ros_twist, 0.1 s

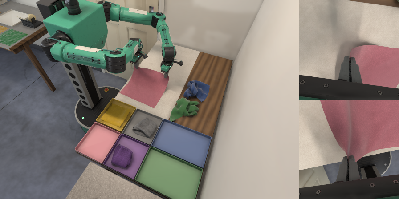R 392 119 94, 0 0 -100, -5 -100 0, 2. L 638 113 103, 0 0 -100, -5 -100 0, 2. Base. Camera 925 -778 1013, -26 56 -79, 90 43 0

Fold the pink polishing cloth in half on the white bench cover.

right_twist: {linear: {x: -0.015, y: -0.119, z: 0.081}, angular: {x: 0.00, y: 0.00, z: 0.00}}
right_gripper: {position: 0.000}
left_twist: {linear: {x: -0.005, y: -0.132, z: 0.080}, angular: {x: 0.00, y: 0.00, z: 0.00}}
left_gripper: {position: 0.001}
cmd_vel: {linear: {x: 0.000, y: 0.000}, angular: {z: 0.00}}
